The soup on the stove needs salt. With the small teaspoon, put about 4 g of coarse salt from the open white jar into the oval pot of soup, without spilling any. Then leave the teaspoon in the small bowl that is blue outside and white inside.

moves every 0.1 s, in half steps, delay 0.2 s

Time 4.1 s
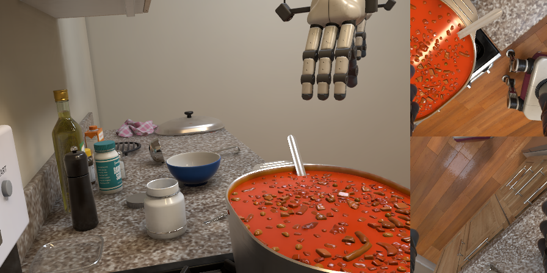C513 R602509517500600500442500418126t500425645i523574647m500574647r477574647e680448533 L550516400500600500558500582126t500576645i523426647m500426647r477426647e619445437

hold
Li500498499r500498499
Li500490495r500490495
Li500486493r500486493
Li500480489r500480489
Li500485491r500485491
Li500487491r500487491
Li500491493r500491493
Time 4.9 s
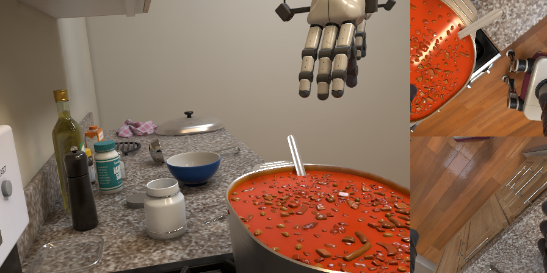C513 R602509517500600500442500418126t500425645i523574647m500574647r477574647e680448533 L550516400500600500558500582126t500576645i523409638m500426647r477409638e619445437

hold
Lt500499500i500497497m500501500r500497497
L494500504500496500500t500491500m500509500e492506512
L484500512500488500500t500488500m500512500e477516530
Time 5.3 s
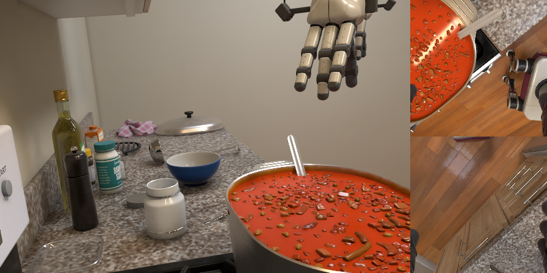C513 R602509517500600500442500418126t500425645i523574647m500574647r477574647e680448533 L550516400500600500558500582126t500576645i523398630m500426647r477398630e619445437

L472500521500480500500t500489500m500511500e463526541
L463500527500476500500t500491499m500511499e457532545
L457498531500470500500t500493500m500511500e457534539
L453498535500466500500t500493500m500511500e459532529
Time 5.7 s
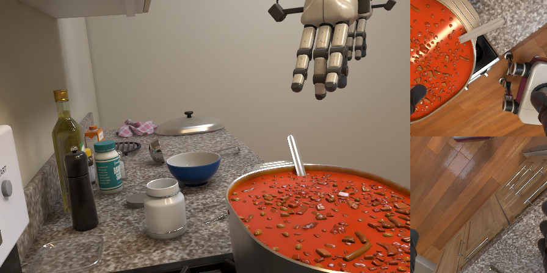C513 R602509517500600500442500418126t500425645i523574647m500574647r477574647e680448533 L546516404500600500549500587108t500564645i523401632m500439647r477401632e613450445

L449498537500464500500t500494500m500512500
L447498537500464500500t500493500m500512496
L447498537500464500500t500492499m500512491
L449500539500464502500t500492500m500513485
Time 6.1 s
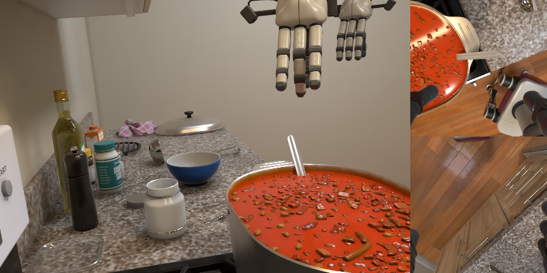C513 R602509517500600500442500418126t500425645i523574647m500574647r477574647e680448533 L535515411501600500525500597086t500557646i523401633m500453647r477401633e604457450

L449502539500464502500t500491499m500511488
L447506539502464502500t500491495m500511492
L443514539502464500500t500490492m500510497
L441520539502464500500t500491489m500506499
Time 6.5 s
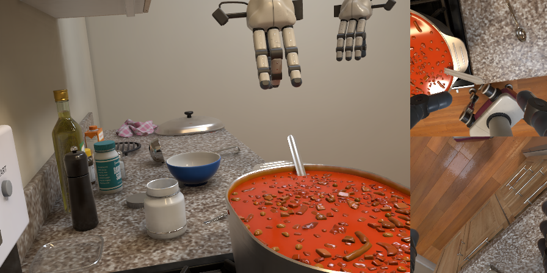C513 R602509517500600500442500418126t500425645i523574647m500574647r477574647e680448533 L524515420500600499499501600062t500548645i523401633m500469632r477401633e596463452

L439528539500464502500t500488487m500505500
L439534541500464502500t500489490m500505500
L439540541502464502500t500491494
L439544539502466502500t500493498
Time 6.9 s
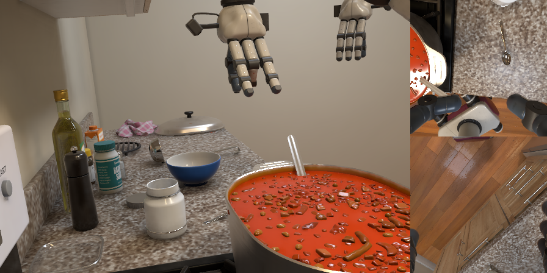C513 R602509517500600500442500418126t500425645i523574647m500574647r477574647e680448533 L512520428500600499472501596039t500534632i523401633m500477631r477401633e586473451

L445550535500466502500t500495501
L455558529500466502500t500497501
L468570519502468502500t500494499i500498498m500507497r500498498
L478578512502472502500t500496500i500496496m500501500r500496496
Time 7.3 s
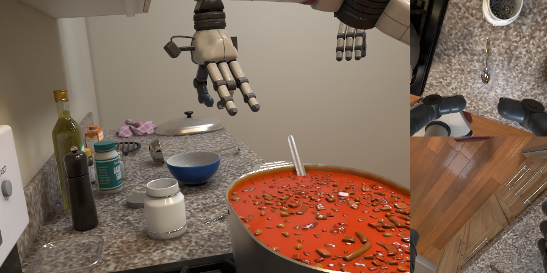C513 R602509517500600500442500418126t500425645i523574647m500574647r477574647e680448533 L500530436500600499448501586028t500526629i523401633m500480630r477401633e577484449

L486582504502474500500t500496499i500497497m500505498r500497497
L494580500500478500500t500493497i500499499m500510495r500499499
L500570496500482502500t500499500i500498498m500497501r500498498
L502556498500484502500t500500501e498524522
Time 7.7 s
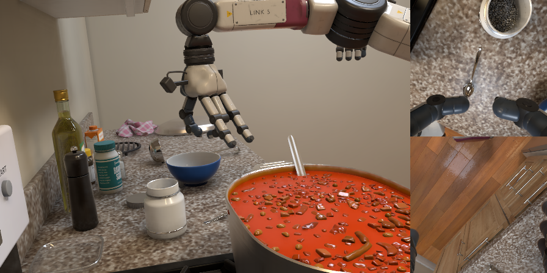C513 R602509517500600500442500418126t500425645i523574647m500574647r477574647e680448533 L496547438501600500432500573020t500522628i523402633m500484629r477402633e574491451

L502536500500490500500i500497498r500497498
hold
L498504500i500496497r500496497
L500500500i500495496r500495496
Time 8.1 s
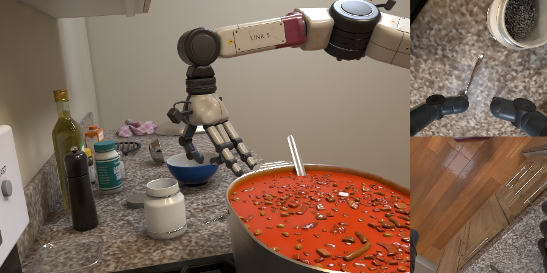C513 R602509517500600500442500418126t500425645i523574647m500574647r477574647e680448533 L496557438500600500425500566021t500521629i523403634m500482630r477403634e574495454

hold
R498508502 L500508500e498494496
R496526504498500498500e492518504 L498528500498500498500e494494492
R494544504e488532510 L496548502e490502494
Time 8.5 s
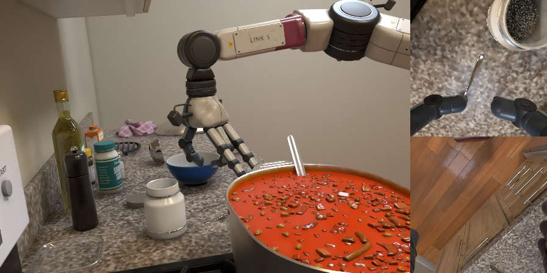C513 R602509517500600500442500418126t500425645i523574647m500574647r477574647e680448533 L496557438500600500425500566023t500521629i523398630m500481630r477398630e574494453

R492556504e483546536 L496560504e488508500
R496556502500500498500e479558568 L498558502e490508504
R502546500e477560576 L500544500e492506506
R504534498e479558572 L502530500e494502504
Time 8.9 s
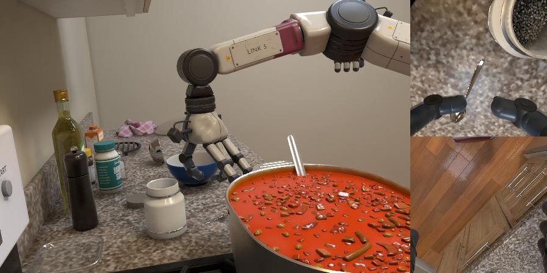C513 R601519518501600499442500418126t500425645i523574647m500574647r477574647e676458541 L495569438501600499425502566023t500521629i523397629m500481630r477397629e571496453

R506520496502500502500e485552558 L502516498e500496502
R508504496502500504500e495534536 L504498498502500502500
R506496496
L502492498
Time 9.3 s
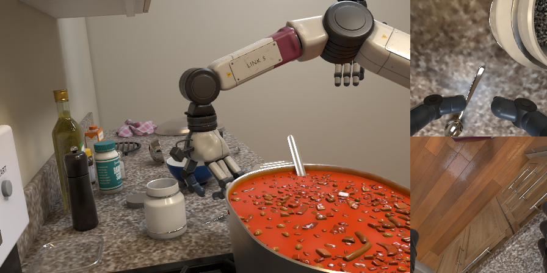C513 R601526518501600500442500418126t500425645i523574647m500574647r477574647e673468553 L495575438501600499425501566023t500521629i523397629m500481630r477397629e571495454

hold
hold
R496504504 L498520502500498500500
L502532500500496500500
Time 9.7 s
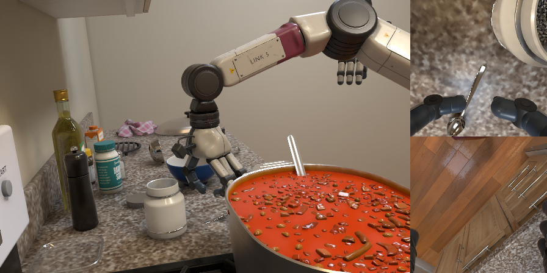C513 R602525517500600500442500418126t500425645i523574647m500574647r477574647e673468553 L496573438500600500425500566023t500521629i523397629m500481630r477397629e571495454

L502542498500496500500
L500548500498496500500
L500544500498496500500
L502532500
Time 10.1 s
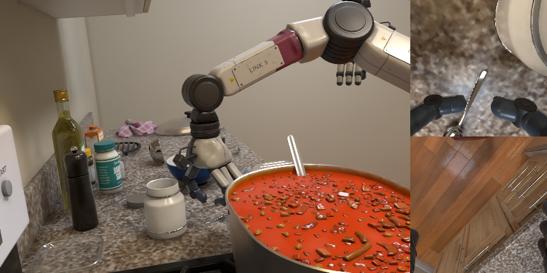C513 R602525517500600500442500418126t500425645i523574647m500574647r477574647e673468553 L496580438500600500424500565023t500521629i523397629m500481630r477397629e569498455

L502522500
L500518500
L498516500
L500512500
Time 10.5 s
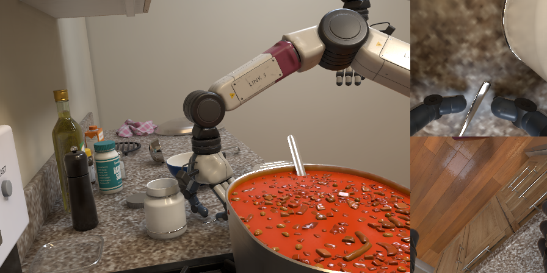C513 R602525517500600500442500418126t500425645i523574647m500574647r477574647e673468553 L496586438500600499423500564023t500521629i523397629m500481630r477397629e568500455

hold
hold
L500506500500500498500m500500501
Lt500500501
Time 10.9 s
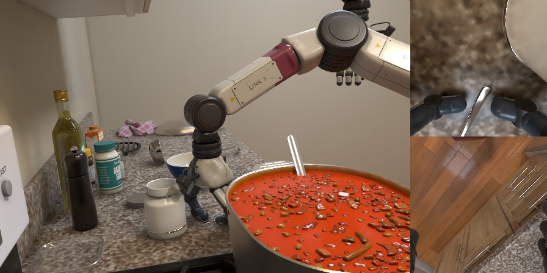C513 R602525517500600500442500418126t500425645i523574647m500574647r477574647e673468553 L496588438500600499423500564022t500521628i523397629m500481630r477397629e568500455

hold
hold
L502502500
L502498498m500500502
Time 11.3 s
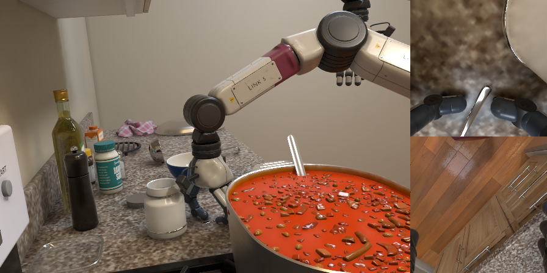C513 R602525517500600500442500418126t500425645i523574647m500574647r477574647e673468553 L496588438500600499423500564022t500521628i523397629m500481630r477397629e568501455

L504498494500502500500t500500501
L506500490500504500500t500500501m500499501
L508500490500508500500
L510500488500510500500
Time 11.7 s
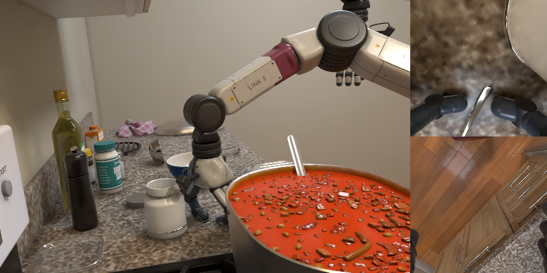C513 R602525517500600500442500418126t500425645i523574647m500574647r477574647e673468553 L497587437500600499423500564022t500521629i523397629m500482631r477397629e568500455

L510500488500512500500t500500499m500498500
L508500488500514500500m500499500
L506500490500514500500
L506500492500512498500
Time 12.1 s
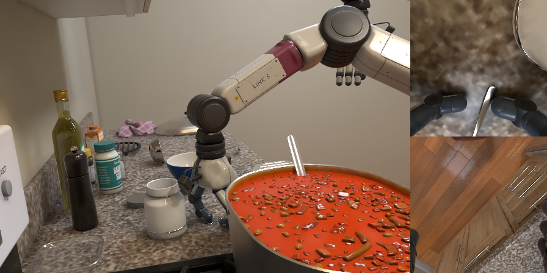C513 R602525517500600500442500418126t500425645i523574647m500574647r477574647e673468553 L499587434500600500429500570023t500521629i523397629m500481631r477397629e569497453

L506500494500508498500
L502500496500506500500
L498500500
L496500504498500500500
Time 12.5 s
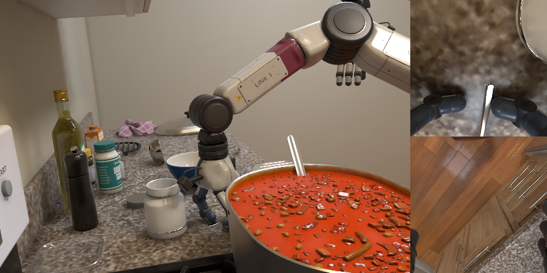C513 R602525517500600500442500418126t500425645i523574647m500574647r477574647e673468553 L500587433501600500434501576023t500521629i523397629m500480631r477397629e569496452

L494500508498500498500
L494502508498500498500
L496506506
L498508502
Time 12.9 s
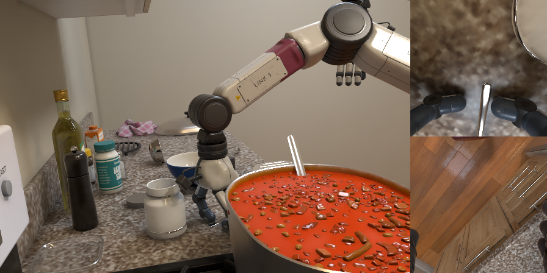C513 R602525517500600500442500418126t500425645i523574647m500574647r477574647e673468553 L499587434501600499435502576023t500521629i523397629m500480631r477397629e569498453

Lm500501500
Lt500500501m500501500
hold
hold
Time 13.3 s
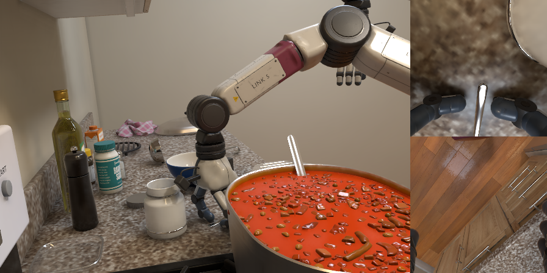C513 R602525517500600500442500418126t500425645i523574647m500574647r477574647e673468553 L499588434501600498435502576023t500521628i523397629m500480630r477397629e569498453

Lt500497501m500504500
Lt500496501m500505500
hold
Lm500505500
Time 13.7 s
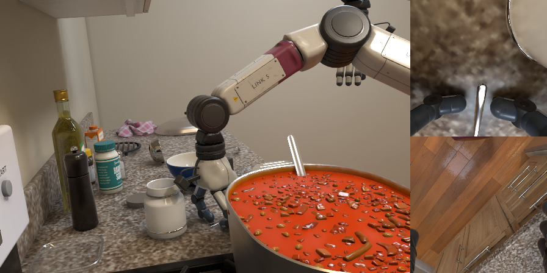C513 R602525517500600500442500418126t500425645i523574647m500574647r477574647e673468553 L498588434501600499435502576020t500520628i523397629m500482630r477397629e569498453

Lt500497500m500505500
hold
Lt500497500m500505500
Lt500497501m500504501
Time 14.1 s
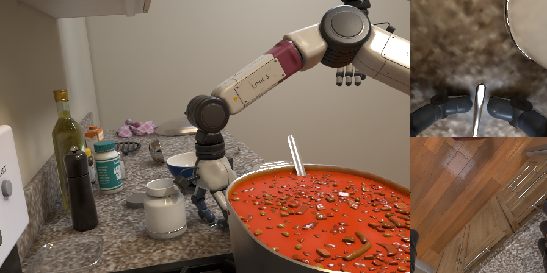C513 R602525517500600500442500418126t500425645i523574647m500574647r477574647e673468553 L498588434501600499435502576011t500517628i523397629m500488630r477397629e569498453

Lt500497501m500504501
Lt500496501m500504501
Lt500496500m500504500
Lt500501500m500501500
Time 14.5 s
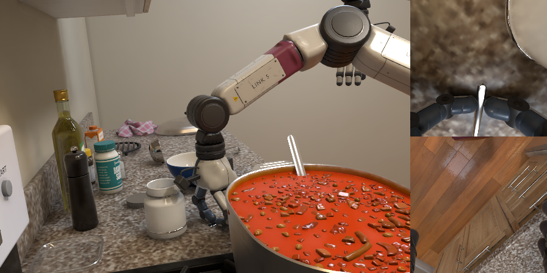C513 R602525517500600500442500418126t500425645i523574647m500574647r477574647e673468553 L498588434501600498435502576004t500514629i523397629m500492631r477397629e569498453

Lt500499499i500502501m500504498r500502501
Lt500498498i500504504m500505496r500504504
L500504500i500506505m500505497r500506505
L500502500t500497499i500506505r500506505
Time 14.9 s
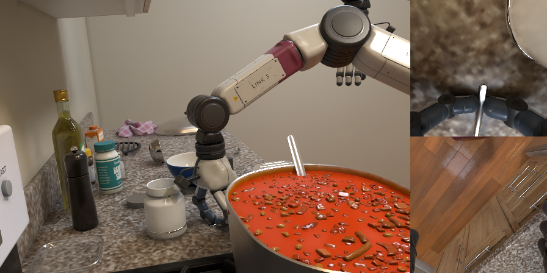C513 R602525517500600500442500418126t500425645i523574647m500574647r477574647e673468553 L498588434501600498435502576003t500513628i523399630m500493630r477399630e569498453

L500500500i500506505r500506505
L500498500i500506505r500506505
L500496500
L500494500i500502502r500503502
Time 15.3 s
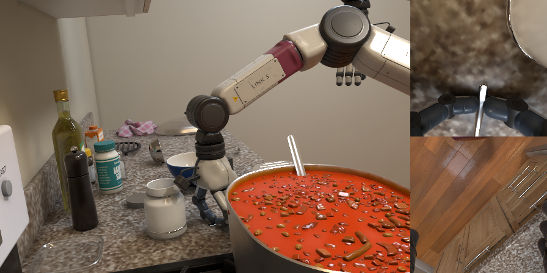C513 R602525517500600500442500418126t500425645i523574647m500574647r477574647e673468553 L499587434502600498435502576003t500513629i523403634m500493630r477403634e569498453

L500488500
L500482500
L500480500
L500478500
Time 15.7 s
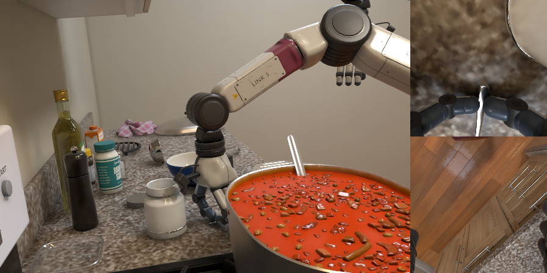C513 R602525517500600500442500418126t500425645i523574647m500574647r477574647e673468553 L499585434501600498435502576002t500513629i523407637m500494630r477409639e570497453

L498478500
L498480500
L500488500
hold
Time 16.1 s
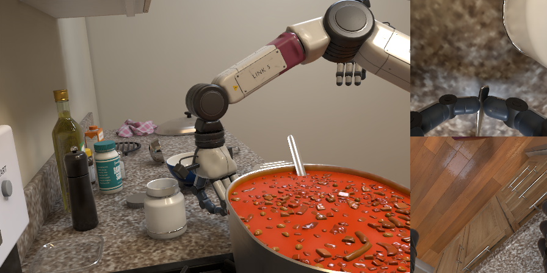C513 R602525517500600500442500418126t500425645i523574647m500574647r477574647e673468553 L498581434501600498435502576002t500513629i523407637m500494630r477411640e571495452

hold
hold
L492486504t500496498i500499499m500504499
L484470506498502502500
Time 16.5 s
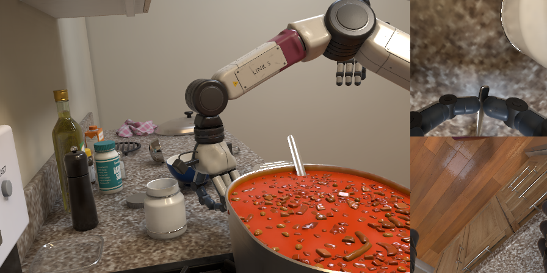C513 R602525517500600500442500418126t500425645i523574647m500574647r477574647e673468553 L498580434501600498435502576002t500513629i523407637m500494630r477411640e571495452

L478454508
L474444509498504504500
L468436505496504506500
L462428501496506508500
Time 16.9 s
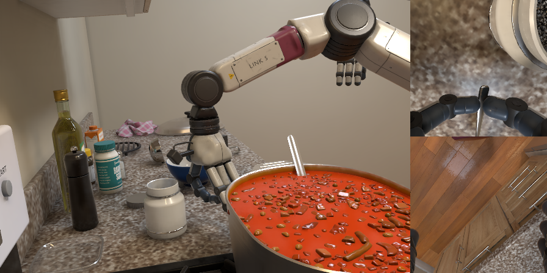C513 R602525517500600500442500418126t500425645i523574647m500574647r477574647e673468553 L495572436500600497436502577002t500513629i523409639m500494630r477411640e571495452

L456424499496508512500
L450424493496510516500
L446424487494514522500
L444426483491516528500
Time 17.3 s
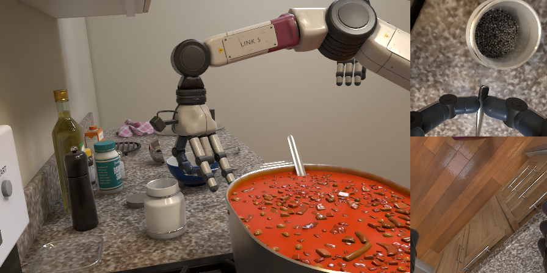C513 R602525517500600500442500418126t500425645i523574647m500574647r477574647e673468553 L486557436492600494440500580002t500513629i523410639m500494630r477411640e569495448

L448430481491516530500
L454438481491516532500
L464448483489514534500
L476456486487512534500
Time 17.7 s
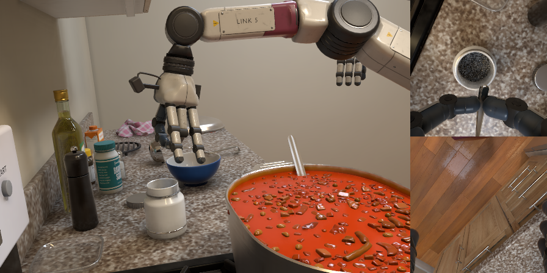C513 R602525517500600500442500418126t500425645i523574647m500574647r477574647e673468553 L474541432472596491450494586002t500513629i523410639m500494631r477411640e570492445

L488466492485508534500
L498476496483506536500t500495497
L504484498483504536500
L506488498483502534500
